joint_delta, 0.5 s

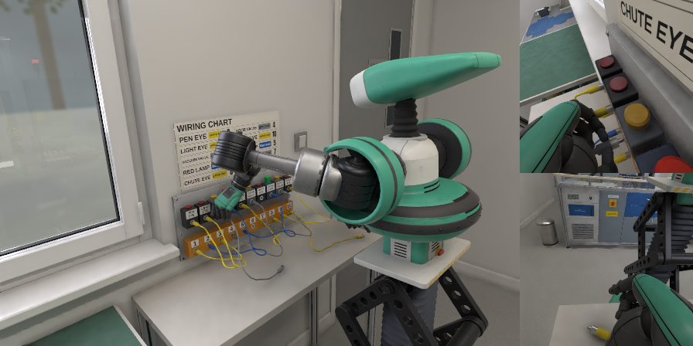R joints 86 43 -118 82 -72 100 68, 341 -318 62, -19 -49 -85, -94 35 0, 71, tips 15 -12 123, 15 104 124, 6 44 74, -10 40 66, -21 39 60. L joints 109 31 -121 88 -106 85 -20, 575 217 197, 35 -10 -93, 7 -99 14, 2, tips 17 -34 106, 18 -57 108, 7 -45 63, -10 -43 56, -22 -42 51. Torso joints 323. Base. Camera -371 810 666, 74 -61 -27, -65 -76 -5

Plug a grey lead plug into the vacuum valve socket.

R500499500498500500499501t500500500i500502499m500500500r500500500l500500500 L496493502486502498493498t500497499i501505497m500500500r500500500l500500501 B500500500
